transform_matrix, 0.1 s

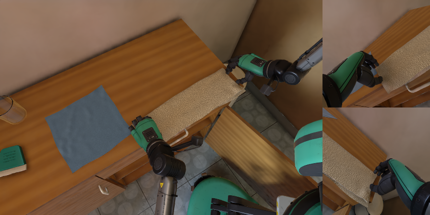R 211 -541 866, 22 -12 -97, 80 -55 25, 36, tips 15 21 124, 21 72 125, 4 72 125, -13 73 121, -27 75 109. L 472 -250 863, 20 -21 -96, -64 71 -29, 36, tips 15 -22 125, 21 -72 125, 4 -72 125, -12 -73 121, -28 -75 109. Camera 372 -41 1518, 11 -42 -90, -97 -24 -1
right matrix: 0.558 0.799 0.224 0.211 0.830 -0.545 -0.121 -0.541 0.025 0.254 -0.967 0.866; gripper: 0.036; thumb: 0.015 0.021 0.124; index: 0.021 0.072 0.125; middle: 0.004 0.072 0.125; ring: -0.013 0.073 0.121; little: -0.027 0.075 0.109
left matrix: -0.739 -0.643 0.202 0.472 -0.674 0.709 -0.208 -0.250 -0.009 -0.290 -0.957 0.863; gripper: 0.036; thumb: 0.015 -0.022 0.125; index: 0.021 -0.072 0.125; middle: 0.004 -0.072 0.125; ring: -0.012 -0.073 0.121; little: -0.028 -0.075 0.109

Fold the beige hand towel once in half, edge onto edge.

right matrix: 0.603 0.793 0.085 0.229 0.797 -0.602 -0.044 -0.559 0.016 0.094 -0.995 0.864
left matrix: -0.745 -0.658 0.106 0.487 -0.667 0.737 -0.109 -0.266 -0.007 -0.152 -0.988 0.862; thumb: 0.015 -0.021 0.125
